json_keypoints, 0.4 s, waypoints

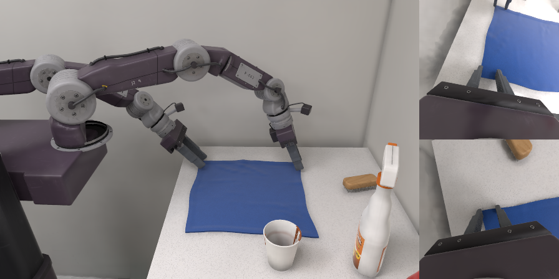R 275 -750 931, 0 -37 -93, -100 0 0, 36. L 276 -445 933, -1 -66 -75, -100 1 0, 36. Camera -630 -597 1529, 86 11 -49, 10 -99 -5
{"right": {"points": [275.5, -705.4, 1042.8, 303.1, -749.9, 931.2, 247.1, -749.7, 931.4]}, "left": {"points": [276.7, -365.5, 1022.4, 248.0, -444.9, 932.6, 304.0, -445.4, 932.7]}}

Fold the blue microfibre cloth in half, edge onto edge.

{"right": {"points": [274.4, -704.3, 1032.8, 302.1, -749.1, 921.4, 246.1, -748.9, 921.4]}, "left": {"points": [275.6, -364.8, 1012.5, 247.1, -444.4, 922.8, 303.1, -444.9, 922.9]}}
